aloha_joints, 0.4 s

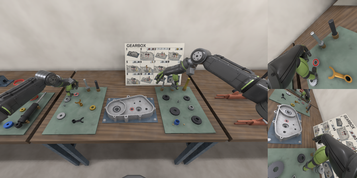R joints 82 43 -77 75 102 -64 -34, 585 -195 123, 0 0 -100, 49 87 0, 96, tips 15 -12 123, 21 106 124, 4 106 125, -13 107 122, -28 104 102. L joints 66 55 -68 71 69 -51 12, 615 394 29, -1 0 -100, -100 8 1, 27, tips 15 -17 109, 16 -74 107, 6 -44 73, -10 -40 65, -21 -39 59. Torso joints 330. Base. Head 0 43. Camera 106 1 536, 73 0 -68, 0 -100 0
[1.146, 0.955, -1.185, 1.237, 1.209, -0.896, 0.209, 0.28, 0.015, -0.017, 0.109, 0.016, -0.074, 0.107, 0.006, -0.044, 0.073, -0.010, -0.040, 0.065, -0.021, -0.039, 0.059, 1.437, 0.759, -1.345, 1.305, 1.782, -1.120, -0.587, 1.00, 0.015, -0.012, 0.123, 0.021, 0.106, 0.124, 0.004, 0.106, 0.125, -0.013, 0.107, 0.122, -0.028, 0.104, 0.102, 0.330, 0.000, 0.000, 0.000, -0.001, 0.751]

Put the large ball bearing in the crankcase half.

[1.125, 0.919, -1.187, 1.176, 1.216, -0.879, 0.178, 0.29, 0.016, -0.018, 0.107, 0.016, -0.077, 0.107, 0.007, -0.044, 0.074, -0.010, -0.040, 0.067, -0.021, -0.039, 0.059, 1.437, 0.760, -1.345, 1.306, 1.782, -1.120, -0.587, 1.00, 0.015, -0.012, 0.123, 0.021, 0.106, 0.124, 0.004, 0.106, 0.125, -0.013, 0.107, 0.122, -0.028, 0.104, 0.102, 0.330, 0.000, 0.000, 0.000, 0.001, 0.751]
